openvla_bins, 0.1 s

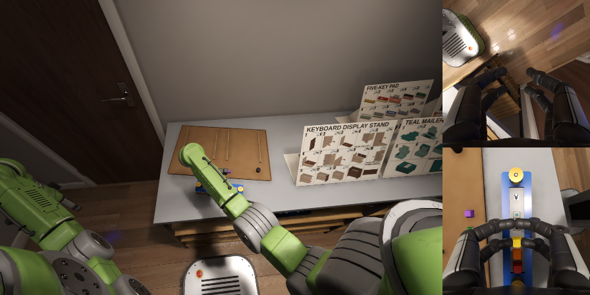R -6 178 773, 40 60 70, -11 78 -61, 0, tips 18 -8 130, 18 4 130, -18 14 131, -18 -13 131. L -563 227 622, 0 61 79, -89 -36 28, 31, tips 18 23 147, 18 -23 147, -18 -24 146, -18 23 146. Base. Head -6 52. Camera 771, 0 -61 -79

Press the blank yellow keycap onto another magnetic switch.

128 128 128 128 128 128 0 128 128 128 128 128 128 128 128 128 128 128 128 128 128 128 128 128 128 63 128 128 128 128 128 128 128 128 128 128 128 128 128 128 128 128 128
